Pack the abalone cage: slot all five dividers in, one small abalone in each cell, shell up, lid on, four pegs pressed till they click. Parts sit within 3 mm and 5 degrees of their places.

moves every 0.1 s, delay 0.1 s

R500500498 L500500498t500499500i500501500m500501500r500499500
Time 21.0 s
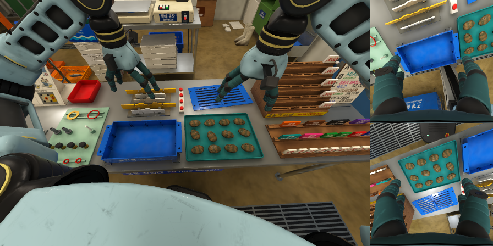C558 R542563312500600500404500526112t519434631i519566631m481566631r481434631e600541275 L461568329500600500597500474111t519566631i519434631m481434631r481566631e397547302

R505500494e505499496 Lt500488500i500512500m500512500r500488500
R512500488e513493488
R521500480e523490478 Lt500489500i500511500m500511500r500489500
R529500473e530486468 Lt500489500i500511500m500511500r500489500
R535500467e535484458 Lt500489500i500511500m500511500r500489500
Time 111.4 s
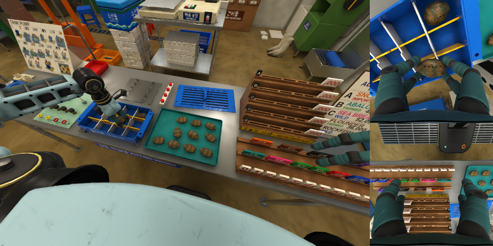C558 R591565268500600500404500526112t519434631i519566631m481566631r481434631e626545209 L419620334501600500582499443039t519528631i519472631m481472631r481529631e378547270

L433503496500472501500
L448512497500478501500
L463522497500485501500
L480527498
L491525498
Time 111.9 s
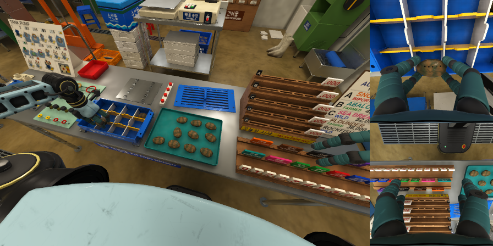C558 R591565268500600500404500526112t519434631i519566631m481566631r481434631e626545209 L398626333501600500595499470039t519528631i519472631m481472631r481529631e377544264

L497516499
hold
L500503499
hold
hold
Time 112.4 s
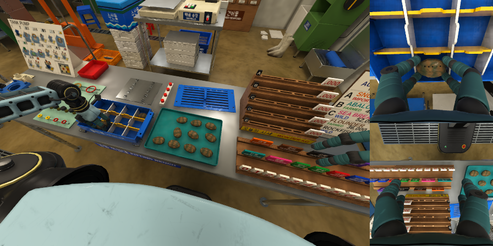C558 R591565268500600500404500526112t519434631i519566631m481566631r481434631e626545209 L398630333500600500595500470039t519528631i519472631m481472631r481529631e377545265

hold
Lt500499500m500502500
Lt500504501i500497501m500497501r500502501
Lt500512501i500488501m500489501r500510501
Lt500517500i500483500m500483500r500516500
Lt500514500i500485500r500515500
Li500489499m500486499r500512499
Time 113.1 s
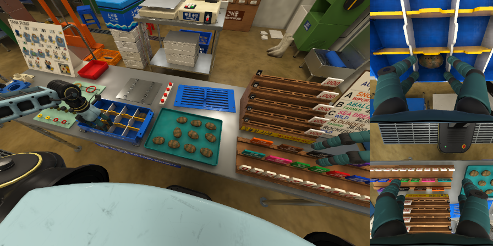C558 R591565268500600500404500526112t519434631i519566631m481566631r481434631e626545209 L398630333500600500595500470068t519543631i519459631m481459632r481541632e377545265

Lm500494500
Li500498500m500498500
L500498499
L500491499
L502483498t500495500i500506500m500505500r500493500
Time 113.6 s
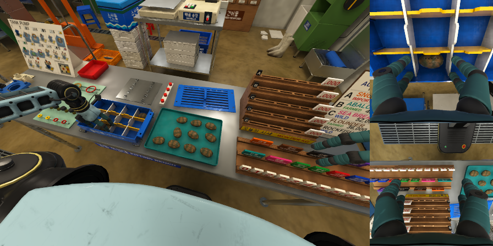C558 R591565268500600500404500526112t519434631i519566631m481566631r481434631e626545209 L398629333500600500595500470076t519546632i519454631m481454631r481546631e377545264

L511475496500498500500t500489500i500512500m500512500r500487500
L524473493500496500500t500489500i500512500
L540480489500494500500t500498500i500501500m500501500r500498500
L555490486500492500500t500499500i500503500m500503500r500496500
L564498483500491500500t500496500i500504500m500505500r500496500
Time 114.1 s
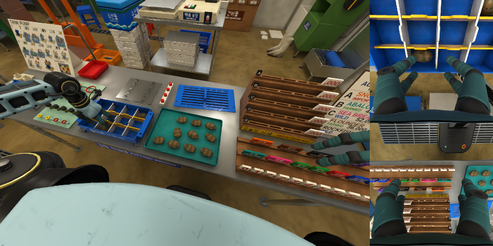C558 R591565268500600500404500526112t519434631i519566631m481566631r481434631e626545209 L409621330500600501597500476058t519537632i519463631m481462631r481536631e377543263

L568501482500491499500t500497500i500503500m500503500r500497500
L568503482499490499500i500503500m500503500r500498500
L568503482500490499500t500498500i500503500m500503500r500497500
L568503482500490499500
L569503482500490499500t500497499i500503499m500503499
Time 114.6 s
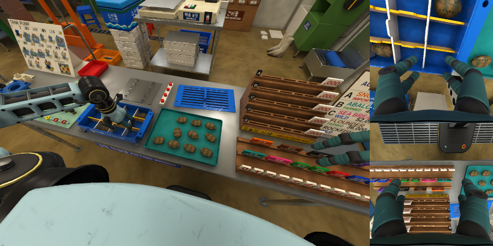C558 R591565268500600500404500526112t519434631i519566631m481566631r481434631e626545209 L437622323500600500599501490048t519532632i519468631m481467631r481532631e379550274

L569503482500490499500t500500499i500501500m500501500r500501500
L567503482500490499500r500501500e530529551
L561506483500491499500t500501500i500499500m500499500
L552509486500492500500
L535514490
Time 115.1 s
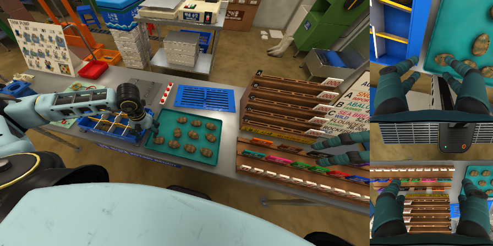C558 R591565268500600500404500526112t519434631i519566631m481566631r481434631e626545209 L463624316500600500600500503048t519532631i519468631m481468631r481532631e390561293

L520516494
L508513496
hold
hold
L500501499
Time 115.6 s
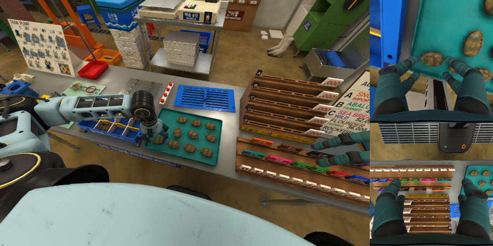C558 R591565268500600500404500526112t519434631i519566631m481566631r481434631e626545209 L468628315500600500600500505048t519532631i519468631m481468631r481532631e394565297

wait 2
L500505499500504499500
L500510499500508499500
L500517499500509500500
L500522499500507500500
L500523500
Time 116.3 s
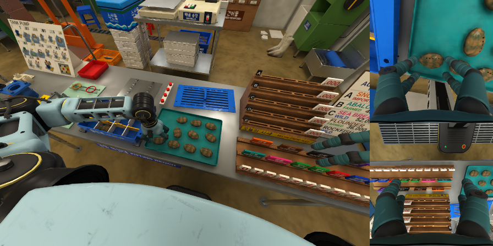C558 R591565268500600500404500526112t519434631i519566631m481566631r481434631e626545209 L469632315500600500600500498048t519532631i519468631m481468631r481532631e395567297

L499522500
L499515499
hold
hold
hold
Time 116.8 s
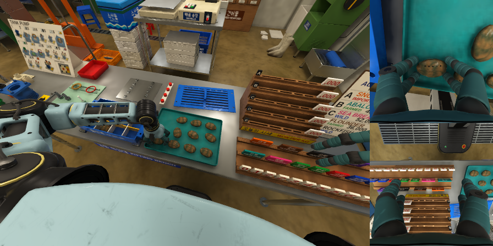C558 R591565268500600500404500526112t519434631i519566631m481566631r481434631e626545209 L469638315500600500600500496048t519532631i519468631m481468631r481532631e395569297

L500501499t500495500i500505500m500505500r500495500
hold
Lt500495500
Lt500495500i500505500m500505500r500495500
Li500505500m500505500r500495500
Li500501500r500499500
L499500499t500499499i500503499m500503499r500497499
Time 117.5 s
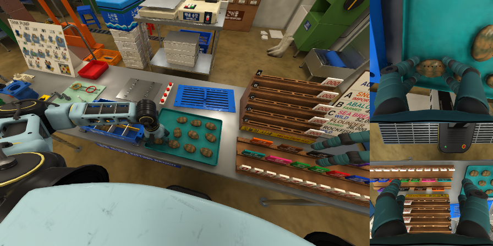C558 R591565268500600500404500526112t519434631i519566631m481566631r481434631e626545209 L469638315500600500600500496038t519526631i519471631m481471631r481529631e395569297

L499494499
L499485499t500499500
L499471499
L496460500i500502500m500502500
L483457503500502500500
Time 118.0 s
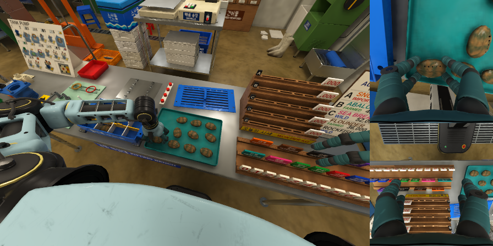C558 R591565268500600500404500526112t519434631i519566631m481566631r481434631e626545209 L468631315500600500600500496038t519526631i519472631m481471631r481528631e394566296

L467461506500505500500
L451474510500507500500
L441486512500509500500
L435495514500509500500
L433498514500509501500
